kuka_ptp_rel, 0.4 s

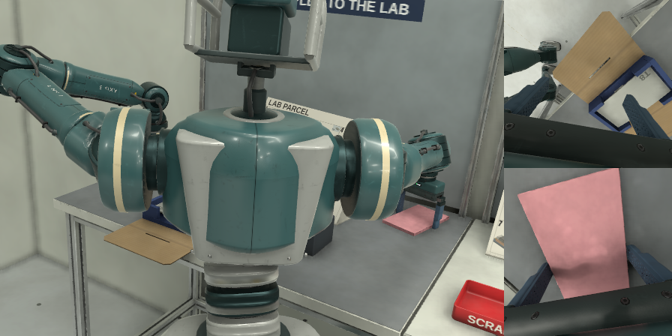R joints 81 40 -109 24 -70 74 -148, 566 -523 12, 0 0 -100, 77 64 0, 110. L joints 126 52 -125 123 -74 74 -32, 372 211 168, 0 0 -100, 100 -9 0, 110. Torso joints 423. Base. Camera -859 53 665, 94 -6 -34, -4 -100 6

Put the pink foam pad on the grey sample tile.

R: PTP_REL {A1 0.14, A2 0.32, A3 -0.06, A4 0.64, A5 -0.08, A6 -0.10, A7 0.27}
R: GRIP(101.6)
